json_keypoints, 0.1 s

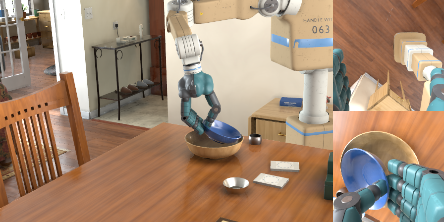R 353 -613 111, 6 16 -99, -34 -92 -17, 0, tips 0 -13 179, 43 9 183, 14 9 183, -14 9 183, -43 9 183. L 283 336 434, 0 1 -100, 0 -100 -1, 156, tips 0 97 180, 43 -93 183, 14 -93 183, -14 -93 183, -43 -93 183. Camera 1868 -1067 641, -93 20 -29, 22 97 -4
{"right": {"points": [345.6, -632.5, 229.6, 356.5, -604.0, 113.1, 349.7, -622.5, 109.7], "thumb": [0.0, -12.6, 179.4], "index": [42.7, 9.3, 183.0], "middle": [14.2, 9.4, 183.0], "ring": [-14.2, 9.4, 183.0], "little": [-42.7, 9.3, 183.0]}, "left": {"points": [283.5, 335.6, 554.2, 283.4, 248.0, 433.7, 283.6, 424.4, 434.6], "thumb": [0.0, 96.6, 180.2], "index": [42.7, -93.4, 183.4], "middle": [14.2, -93.4, 183.4], "ring": [-14.2, -93.4, 183.4], "little": [-42.7, -93.4, 183.4]}}

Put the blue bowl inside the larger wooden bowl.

{"right": {"points": [345.0, -634.2, 229.3, 356.0, -605.2, 113.0, 349.2, -623.7, 109.4], "thumb": [0.0, 2.7, 171.1], "index": [42.7, 1.9, 180.1], "middle": [14.2, 2.0, 180.2], "ring": [-14.2, 2.0, 180.2], "little": [-42.7, 1.9, 180.1]}, "left": {"points": [283.5, 335.4, 554.2, 283.3, 248.0, 433.6, 283.5, 424.4, 434.8]}}
